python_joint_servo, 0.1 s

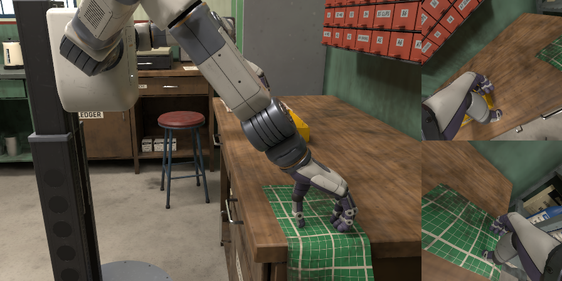R joints -42 128 -9 96 50 1 78, 533 -498 876, 1 0 -100, 100 0 1, 50, tips 14 15 124, 21 79 125, 4 79 125, -13 80 122, -28 82 110. L joints 93 4 -87 107 58 -100 99, 459 -102 1014, 0 0 -100, -100 0 0, 50, tips 15 -14 124, 21 -79 125, 4 -79 125, -13 -80 122, -27 -82 109. Torso joints 673. Base. Camera 304 -1077 1236, 5 95 -32, 100 -5 -1
right.servo_j([-0.725, 2.238, -0.161, 1.678, 0.869, 0.020, 1.357])
right.gripper.move(0.050)
right.move_thumb(0.014, 0.015, 0.124)
right.move_index(0.021, 0.079, 0.125)
right.move_middle(0.004, 0.079, 0.125)
right.move_ring(-0.013, 0.080, 0.122)
right.move_little(-0.028, 0.082, 0.110)
left.servo_j([1.626, 0.067, -1.513, 1.870, 1.004, -1.747, 1.735])
left.gripper.move(0.050)
left.move_thumb(0.015, -0.014, 0.124)
left.move_index(0.021, -0.079, 0.125)
left.move_middle(0.004, -0.079, 0.125)
left.move_ring(-0.013, -0.080, 0.122)
left.move_little(-0.027, -0.082, 0.109)
torso.move(0.673)
base.move(0.000, 0.000, 0.000)

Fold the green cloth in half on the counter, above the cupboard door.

right.servo_j([-0.736, 2.241, -0.167, 1.664, 0.871, 0.032, 1.359])
right.move_middle(0.004, 0.080, 0.125)
right.move_little(-0.027, 0.083, 0.110)
left.servo_j([1.626, 0.065, -1.513, 1.866, 1.004, -1.746, 1.734])
left.move_ring(-0.013, -0.079, 0.121)
